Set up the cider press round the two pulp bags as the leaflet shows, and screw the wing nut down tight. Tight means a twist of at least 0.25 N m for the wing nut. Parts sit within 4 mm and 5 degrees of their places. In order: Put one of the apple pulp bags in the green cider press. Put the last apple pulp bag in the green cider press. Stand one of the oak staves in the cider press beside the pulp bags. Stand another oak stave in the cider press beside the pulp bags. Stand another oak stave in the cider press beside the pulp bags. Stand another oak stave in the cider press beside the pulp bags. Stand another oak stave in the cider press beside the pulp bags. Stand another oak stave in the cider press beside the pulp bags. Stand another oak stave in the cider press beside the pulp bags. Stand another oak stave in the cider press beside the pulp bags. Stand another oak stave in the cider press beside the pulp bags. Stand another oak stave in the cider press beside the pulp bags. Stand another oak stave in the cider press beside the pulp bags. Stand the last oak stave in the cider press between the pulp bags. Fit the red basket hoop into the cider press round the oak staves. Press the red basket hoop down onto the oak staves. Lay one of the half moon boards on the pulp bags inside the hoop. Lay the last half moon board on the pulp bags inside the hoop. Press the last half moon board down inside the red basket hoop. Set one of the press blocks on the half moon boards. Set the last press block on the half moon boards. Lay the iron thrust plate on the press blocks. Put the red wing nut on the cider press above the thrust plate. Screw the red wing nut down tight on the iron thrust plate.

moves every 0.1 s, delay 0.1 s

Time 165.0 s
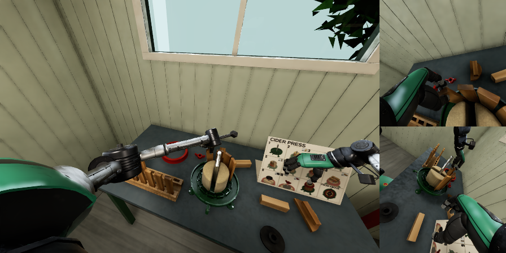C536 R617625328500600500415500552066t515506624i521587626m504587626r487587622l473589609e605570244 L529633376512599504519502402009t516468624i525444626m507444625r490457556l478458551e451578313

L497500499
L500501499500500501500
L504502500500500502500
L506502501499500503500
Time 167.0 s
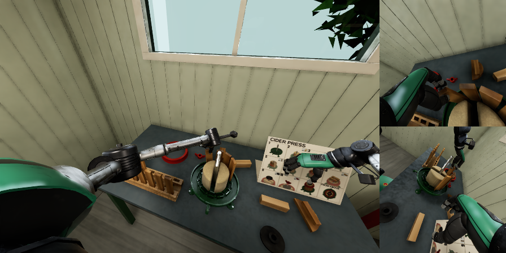C536 R617625328500600500415500552066t515506624i521587626m504587626r487587622l473589609e605570244 L528633376510599504519502402009t516468624i525444626m506444625r490457556l478458551e451578313

hold
L500501500
L500503500
L499504499
L500503500
L502502502499501502500
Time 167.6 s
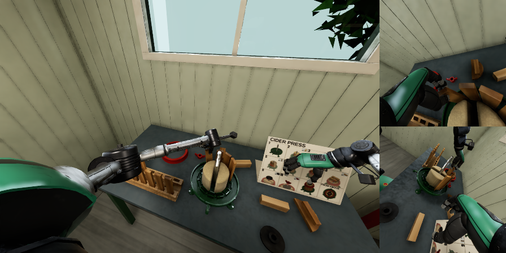C536 R617625328500600500415500552066t515506624i521587626m504587626r487587622l473589609e605570244 L528634376510599504519502402009t516468624i525444626m506444625r490457556l478458551e451578313

L504502502498501503500
L506502502498500503500
L507501501499500504500
L506501500499500504500
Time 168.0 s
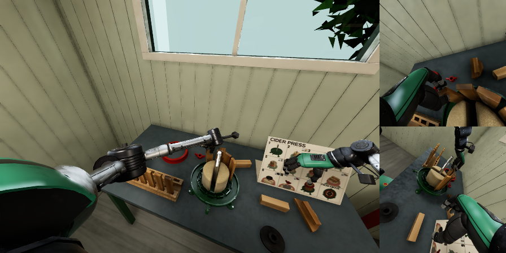C536 R617625328500600500415500552066t515506624i521587626m504587626r487587622l473589609e605570244 L530635377506600502518501402009t516468624i525444626m506444625r490457556l478458551e454578313

L506500500500500503500t502480493
L506500500500500503500
L506500500499500504500
L505501500
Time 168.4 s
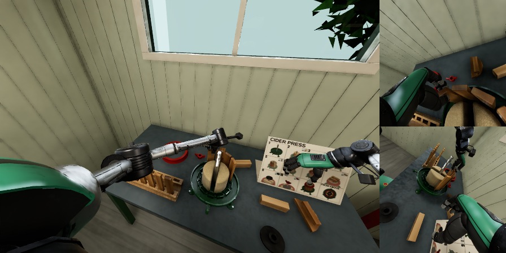C536 R617625328500600500415500552066t515506624i521587626m504587626r487587622l473589609e605570244 L533635377500600501518501402009t516468624i525444626m506444625r490457556l478458551e460577313

L503502500500500502500
L501503500
hold
L499499500
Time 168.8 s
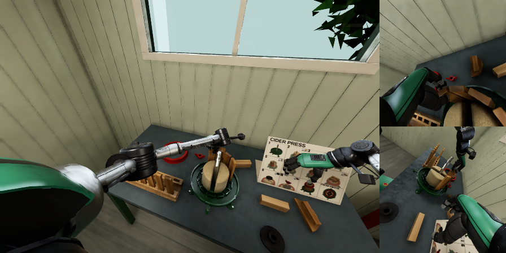C536 R617625328500600500415500552066t515506624i521587626m504587626r487587622l473589609e605570244 L534636377498600501517501402009t516468624i525444626m506444625r490457556l478458551e463576313

hold
L500500500
hold
hold
hold
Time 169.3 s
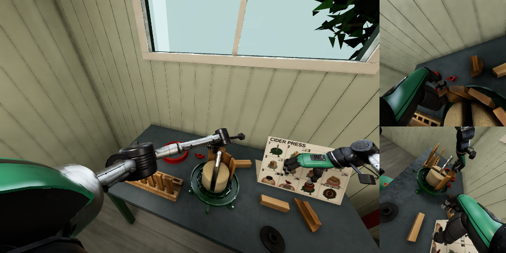C536 R617625328500600500415500552066t515506624i521587626m504587626r487587622l473589609e605570244 L534636377498600500517501402009t516468624i525444626m506444625r490457556l478458551e463576313

Lt501489497i499505498m500505498
Lt500499500i500501500m500501500
Lt500501500i500499500m500499500
Lt500501500i500498500m500498500
Lt500501500i500498500m500498500
Lt500502500i500497500m500497500
Lt500507500i500490500m500491500r500501502l500501501
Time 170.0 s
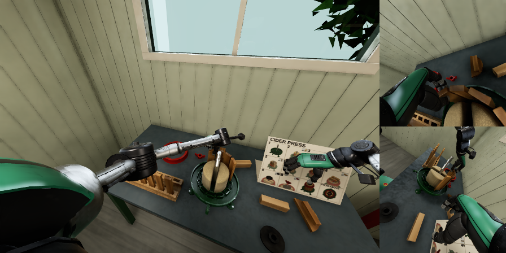C536 R617625328500600500415500552066t515506624i521587626m504587626r487587622l473589609e605570244 L534636377498600500517501402014t516470624i525442626m506442625r490457556l478458551e463576313

Lt500510500i499486500m500487500r500502506l501502505
Lt500507500r500501504l500501503
Lt499503500r500503504l501502505
Li500499499r500502504l500501504
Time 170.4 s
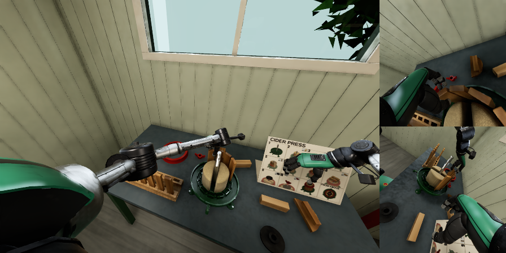C536 R617625328500600500415500552066t515506624i521587626m504587626r487587622l473589609e605570244 L534636377498600500517501402035t516479625i524429626m506430625r490459560l478460554e463576313

hold
L500496500t500499500l500500502
L500490500r500500502
L498483500l501500501
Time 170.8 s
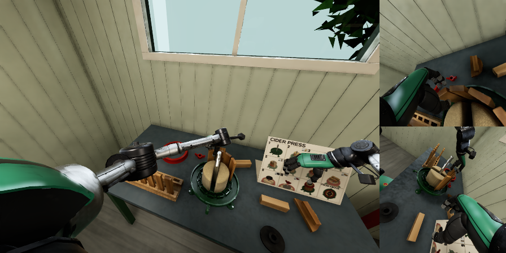C536 R617625328500600500415500552066t515506624i521587626m504587626r487587622l473589609e605570244 L534635377498600500517501402036t515479625i524428625m506428625r490461564l478461558e463576313

L497479500r500499501
L497481500r500499501
L498490500
hold
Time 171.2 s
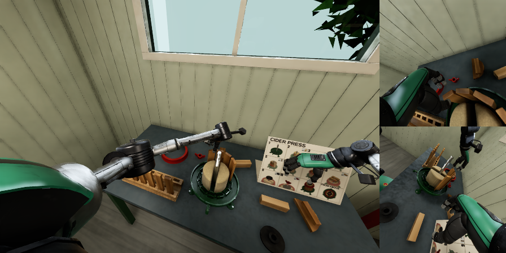C536 R617625328500600500415500552066t515506624i521587626m504587626r487587622l473589609e605570244 L533627377498600501517501402036t515479625i524428625m506428625r490460566l479461559e461574314

hold
hold
hold
L488495500500502500500
L474492501500504500500
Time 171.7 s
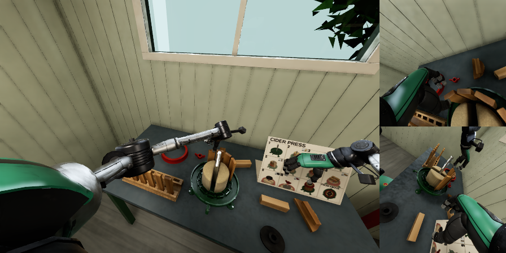C536 R617625328500600500415500552066t515506624i521587626m504587626r487587622l473589609e605570244 L532626377498600500517501401036t515479625i524428625m506428625r490460566l479461559e461574314

L462495502500505499500
L456499502499506499500e453498499
L454501501499507500500
L456501501500507500500
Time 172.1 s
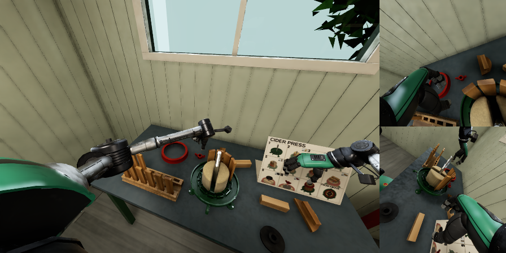C536 R618625328500600500415500552066t515506624i521587626m504587626r487587622l473589609e605570244 L515625378498600500509501400036t515479625i524428625m506428625r490460566l479461559e444575315

L456502501500506500500
L456501502499506500500
L456501503499506500500
L456500503500506499500e461485488
